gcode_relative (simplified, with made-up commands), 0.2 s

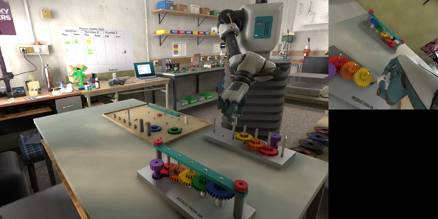R 592 -215 909, 3 -3 -100, 77 -64 4, 4, tips 18 33 106, 18 59 108, 7 45 64, -10 42 57, -21 41 52. Base. Camera 1265 -348 1160, -94 -16 -30, -16 99 -3

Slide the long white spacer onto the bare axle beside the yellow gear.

G91 G1 X-0.9 Y0.5 Z-5.7 A0.0 B0.0 C0.0 S0.0
